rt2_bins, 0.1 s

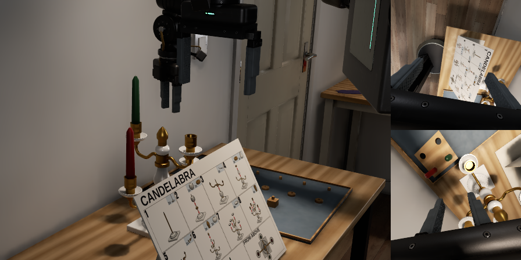R 552 -289 1102, 0 0 -100, -64 77 0, 42. L 419 294 1308, 0 0 -100, 87 -50 0, 110. Camera 399 1167 1507, 5 -95 -31, -100 -7 3

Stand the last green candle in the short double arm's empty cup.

0 120 119 111 128 128 145 159 128 128 128 128 128 128 0
